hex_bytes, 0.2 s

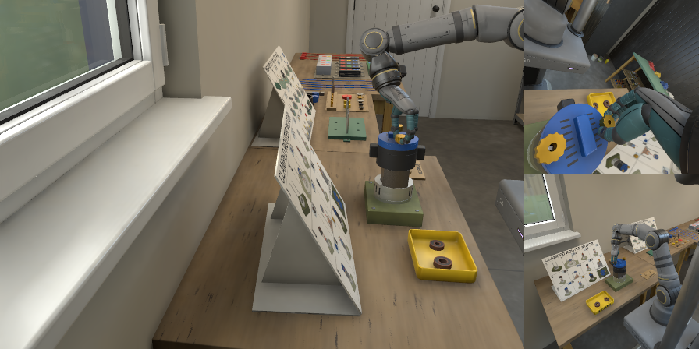R 309 372 1043, 0 100 0, 42 0 -91, 18, tips 12 23 104, 18 53 106, 4 54 105. Base. Camera 575, 0 40 91, 100 1 0

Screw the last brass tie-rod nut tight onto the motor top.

80080C7FC7FF806D39F708068107F88007EE7FD800800800800800800
